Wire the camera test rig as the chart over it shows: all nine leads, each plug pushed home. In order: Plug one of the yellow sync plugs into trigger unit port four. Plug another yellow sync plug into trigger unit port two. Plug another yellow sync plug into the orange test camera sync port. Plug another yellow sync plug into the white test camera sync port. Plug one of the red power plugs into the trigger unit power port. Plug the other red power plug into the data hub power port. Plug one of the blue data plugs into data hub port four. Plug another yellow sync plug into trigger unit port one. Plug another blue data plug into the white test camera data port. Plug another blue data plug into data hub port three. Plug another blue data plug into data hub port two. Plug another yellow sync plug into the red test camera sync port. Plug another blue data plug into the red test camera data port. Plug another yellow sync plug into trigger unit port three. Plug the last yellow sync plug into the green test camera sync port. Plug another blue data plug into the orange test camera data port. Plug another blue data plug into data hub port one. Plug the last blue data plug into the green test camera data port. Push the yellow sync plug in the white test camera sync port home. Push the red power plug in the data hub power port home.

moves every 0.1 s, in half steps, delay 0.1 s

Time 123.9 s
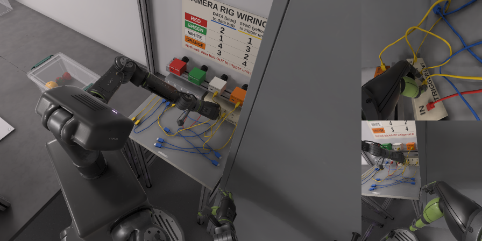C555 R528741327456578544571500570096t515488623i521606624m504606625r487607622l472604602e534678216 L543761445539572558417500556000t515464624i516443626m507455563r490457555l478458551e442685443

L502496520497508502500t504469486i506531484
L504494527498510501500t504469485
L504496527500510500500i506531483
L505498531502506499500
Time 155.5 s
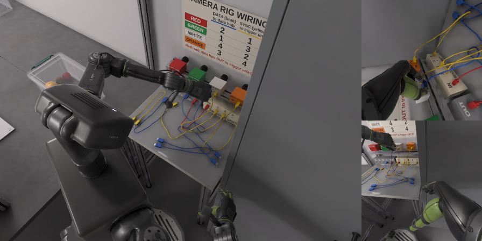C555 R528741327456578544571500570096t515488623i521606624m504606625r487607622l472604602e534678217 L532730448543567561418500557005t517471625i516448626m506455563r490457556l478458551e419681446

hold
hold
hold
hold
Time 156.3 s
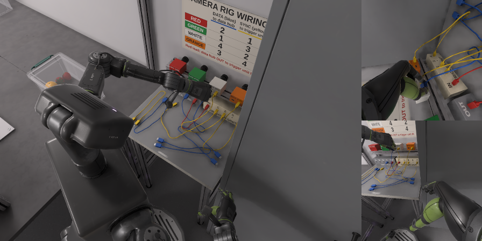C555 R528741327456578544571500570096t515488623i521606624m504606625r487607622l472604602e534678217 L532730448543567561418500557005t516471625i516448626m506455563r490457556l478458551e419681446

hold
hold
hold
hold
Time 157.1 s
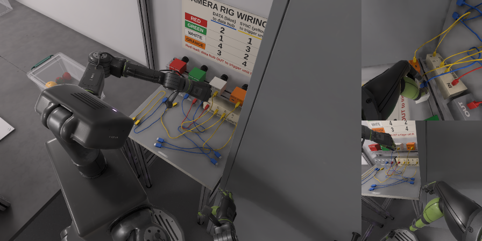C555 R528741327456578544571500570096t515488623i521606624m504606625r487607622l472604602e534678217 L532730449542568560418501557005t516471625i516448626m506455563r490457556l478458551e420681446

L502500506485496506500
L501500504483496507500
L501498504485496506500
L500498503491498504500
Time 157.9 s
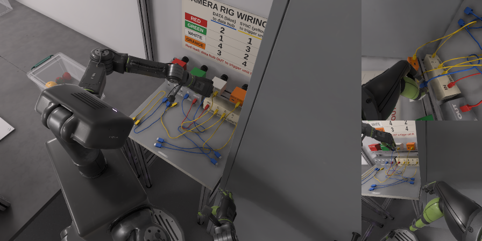C555 R528741327456578544571500570096t515488623i521606624m504606625r487607622l472604602e534678217 L532731450535580549415504553005t516471625i516448626m506455563r490457556l478458551e422678446

hold
hold
L500500497502496503500
L502500499505494507500
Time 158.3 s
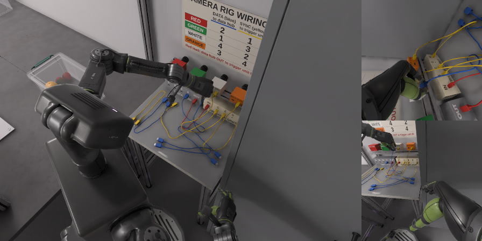C555 R528741327456578544571500570096t515488623i521606624m504606625r487607622l472604602e534678217 L532731450535580549415504553005t516471625i516448626m506455563r490457556l478458551e422678446

L503500500503496505500
L502498503
L502498503
L502498506
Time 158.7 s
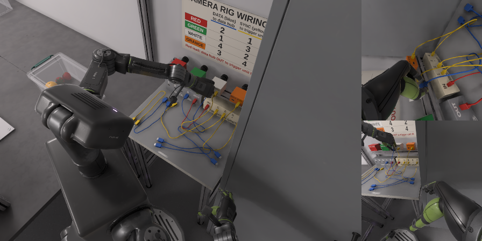C555 R529741327456578544571500570096t515488623i521606624m504606625r487607622l472604602e534678217 L533732451530580552413500550005t516471625i516448626m506455563r490457556l478458551e424678446

L503498508
L503496508
L501496504502502499500
hold
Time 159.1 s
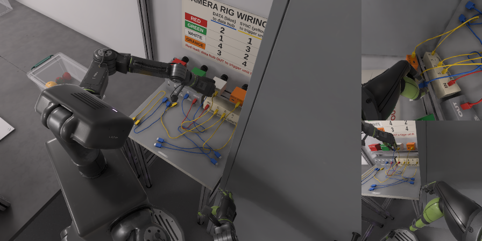C555 R528741327456578544571500570096t515488623i521606624m504606625r487607622l472604602e534678217 L534732452530580552414500550005t516471625i516448626m506455563r490457556l478458551e425678446

hold
hold
hold
hold
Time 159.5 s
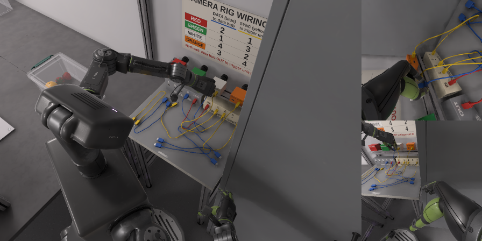C555 R528741327456578544571500570096t515488623i521606624m504606625r487607622l472604602e534678217 L534732453531579552414500551005t516471625i516448626m506455563r490457556l478458551e425678446

hold
hold
hold
hold
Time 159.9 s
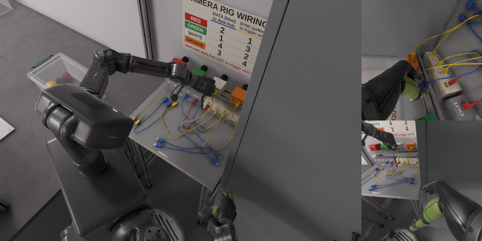C555 R529741327456578544571500570096t515488623i521606624m504606625r487607622l472604602e534678217 L534732453531579552414500551005t516471625i516448626m506455563r490457556l478458551e425678446

hold
hold
hold
hold
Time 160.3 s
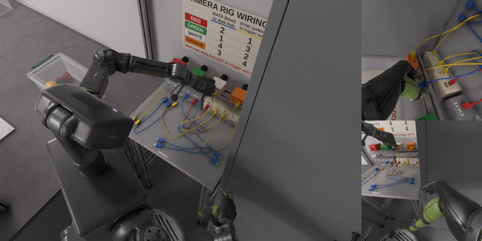C555 R528741327456578544571500570096t515488623i521606624m504606625r487607622l472604602e534678217 L534732453531579552414500551005t516471625i516448626m506455563r490457556l478458551e425678446

L495496493
L492496489500498500500
L491498487e498492501
L491498487e498492501
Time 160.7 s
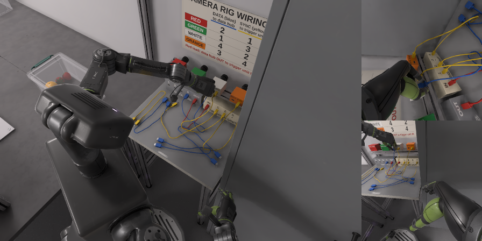C555 R529741327456578544571500570096t515488623i521606624m504606625r487607622l472604602e534678217 L533731452531579552414501550005t516471625i516448626m506455563r490457556l478458551e425678446

hold
hold
L499498498
hold
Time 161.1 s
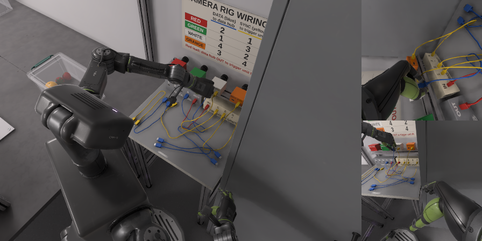C555 R528741327456578544571500570096t515488623i521606624m504606625r487607622l472604602e534678217 L532731450531580552413500550005t516471625i516448626m506455563r490457556l478458551e424677447

hold
hold
Li502511496
hold
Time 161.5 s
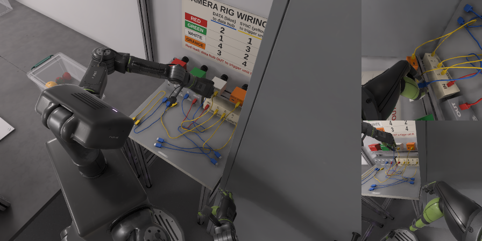C555 R529741327456578544571500570096t515488623i521606624m504606625r487607622l472604602e534678217 L532731450531580552414500550005t516471625i516448626m506455563r490457556l478458551e424677447

hold
hold
Lt501484495i501508497
hold
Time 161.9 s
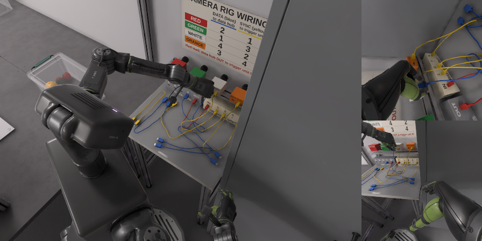C555 R528741327456578544571500570096t515488623i521606624m504606625r487607622l472604602e534678217 L532731450531580552413500550005t516472625i517449625m506455563r490457556l478458551e424677447

hold
hold
hold
hold
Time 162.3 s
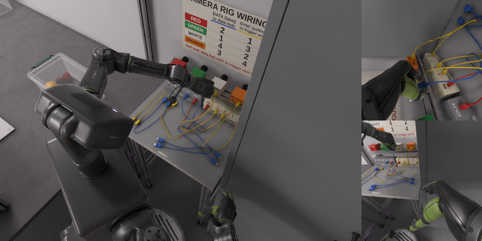C555 R528741327456578544571500570096t515488623i521606624m504606625r487607622l472604602e534678217 L532731450531580552413500550005t515472624i517449625m506455563r490457556l478458551e424677447

hold
hold
hold
hold
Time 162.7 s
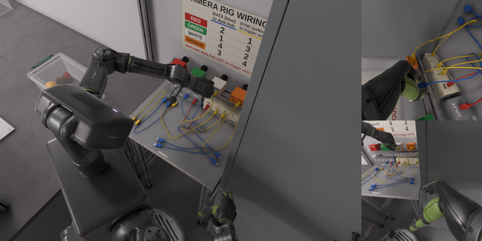C555 R528741327456578544571500570096t515488623i521606624m504606625r487607622l472604602e534678217 L532731450531580552414500550005t514472624i517449625m506455563r490457556l478458551e424677447

hold
hold
hold
L490502497498498501500t503484495
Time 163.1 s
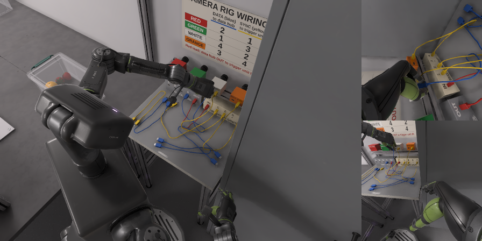C555 R528741327456578544571500570096t515488623i521606624m504606625r487607622l472604602e534678217 L532731450531580552414500550005t514472624i517449625m506455563r490457556l478458551e424677447

L479508495495496503500
L464514494491496504500
L454518493491492504500
L451522493493484505500
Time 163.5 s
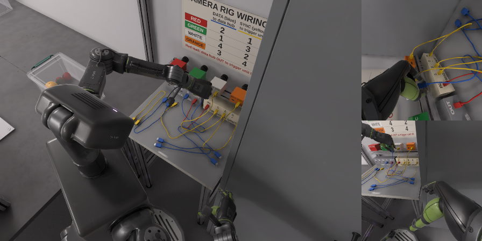C555 R529741327456578544571500570096t515488623i521606624m504606625r487607622l472604602e534678217 L528733449528582550412500548005t515472624i517449625m506455563r490457556l478458551e421677446

L455526492495478503500
L458528493498472501500
L463530492502466499500t503484496
L464530494503464500500
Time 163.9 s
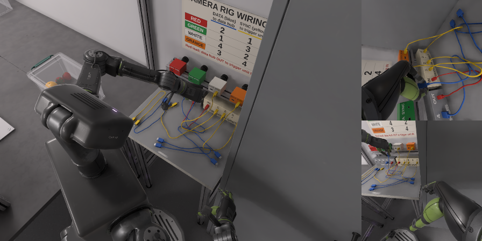C555 R528741327456578544571500570096t515488623i521606624m504606625r487607622l472604602e534678217 L518739448518584550406500534005t515472624i517449625m506455563r490457556l478458551e415680446

L465528495503464500500t503483495i502509496
L464528494502464499500t502484496i501508497
L464528494503464498500t502482495i502509497
L465530495503464500500
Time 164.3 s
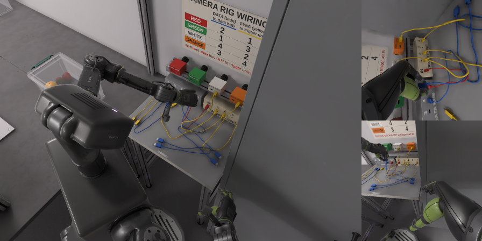C555 R529741327456578544571500570096t515488623i521606624m504606625r487607622l472604602e534678217 L510746447504584555400500507005t516472624i517449625m506455563r490457556l478458551e413685445

L467530494503464500500
L471532496503464500500t502484495i501511496
L472534495503464500500
L475536496503464500500t502485496i501510496e527526493
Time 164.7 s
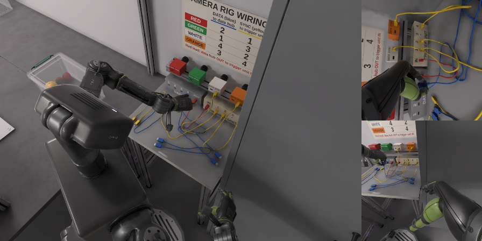C555 R528741327456578544571500570096t515488623i521606624m504606625r487607622l472604602e534678217 L502753446489583555402501480005t516471624i517448626m506455563r490457556l478458551e416691443

L477536494501466502500t502484495i502511496
L477534494501466502500t502485496i502510497
L477534494501466502500
L481526497501474502500t502484496
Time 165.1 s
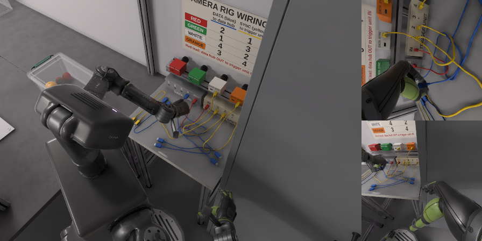C555 R529741327456578544571500570096t515488623i521606624m504606625r487607622l472604602e534678217 L496762445474582551411500455006t516472624i517448626m506455563r490457556l478458551e421697441

L487516499501484502500
L494506499500492500500t502485496i501512496
hold
hold
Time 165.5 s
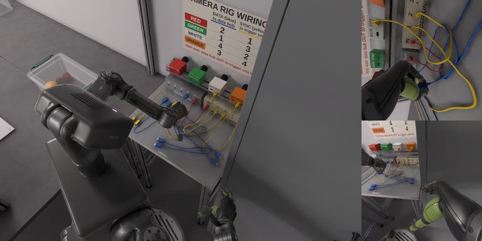C555 R528741327456578544571500570096t515488623i521606624m504606625r487607622l472604602e534678217 L494766445467581548418500443006t516472624i517446626m506455563r490457556l478458551e424701440

L499504498501500502500
L500512497
L501518494503500500500
L503520490t503482495i502516494
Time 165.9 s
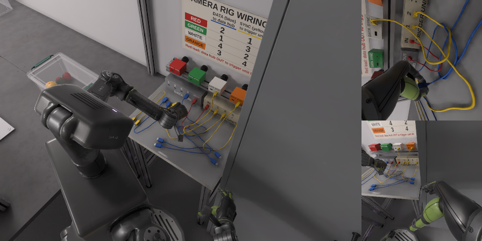C555 R528741327456578544571500570096t515488623i521606624m504606625r487607622l472604602e534678217 L494767445466581548419500442007t516472624i517446626m506455563r490457556l478458551e424702439

L502520489t504480494i503519493
L501516492501502502500t505478493i504522491
L500510493t506476492i504525489
Lt505482495i501520492
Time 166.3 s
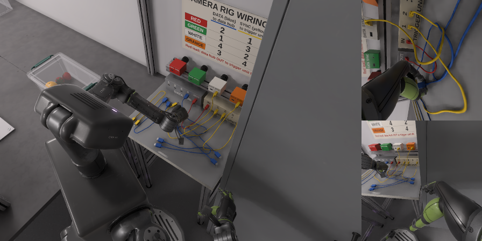C555 R528741327456578544571500570096t515488623i521606624m504606625r487607622l472604602e534678217 L494770444466580549418501442004t514469624i518446627m506455563r490457556l478458551e426704438

Lt501496499i502505499
Lt498503500i501497501
L498506497497500500500t498504500i500495501
L498506497t499505500i501493501
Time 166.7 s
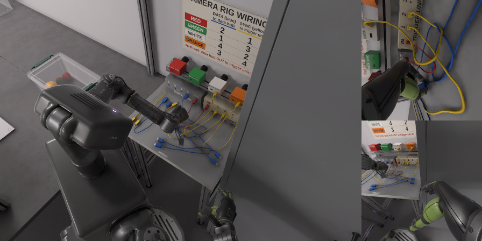C555 R528741327456578544571500570096t515488623i521606624m504606625r487607622l472604602e534678217 L494771444466580550418501443006t515471624i518446626m506455563r490457556l478458551e426704438

Lt500512500i500477500m500501505r500502504l500502504
Lt501513500i499476497m500500506r500501503l500501503
Lt501507500i497472495m500500506r500502507l501502506
Lt501497500i497480496m500500506r500501504l501501503
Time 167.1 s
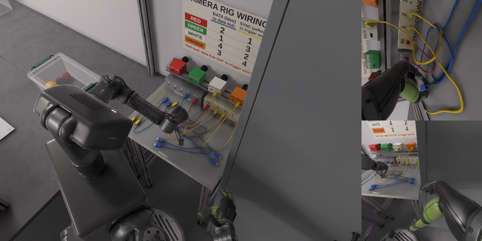C555 R528741327456578544571500570096t515488623i521606624m504606625r487607622l472604602e534678217 L494771443466580549418501442022t514482624i517436626m506456567r490458559l478460553e426704438

Lt501492500m500501505r500500504l500500502
Lt502490500i499506502m500501504r500500502l500500502
Lt503490500i500512503r500500502l501501502
Lt504492500i501512503r500500502l501501503
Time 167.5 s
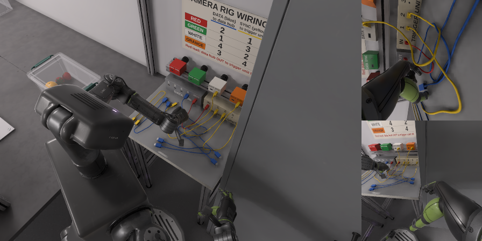C555 R529741327456578544571500570096t515488623i521606624m504606625r487607622l472604602e534678217 L494771443466580549418500443031t512482624i514417622m506456573r490459563l478460556e426705438

Lt504493499r500500502
Lt503491498i501507499r500501501l500499500
Lt503485496i503516496m500500497r500500497l500499498
Lt502485496i502518496r500500497l501500497
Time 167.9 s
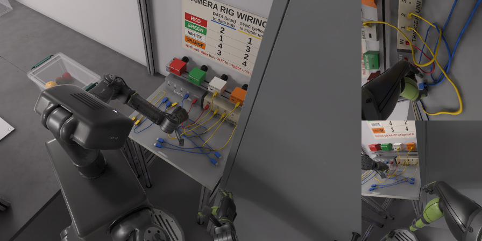C555 R529741327456578544571500570096t515488623i521606624m504606625r487607622l472604602e534678217 L495771443466580549418500443016t514473624i515427625m506457574r490459566l479461559e426705438

L494498499t501493498i501510498m500500497r500500497l501500497
L490494497t500500501i500500501m500500497r500500497
L490480500t499508503i499490503m500500497l500500498
L494466502i499490502r500499498l500499499
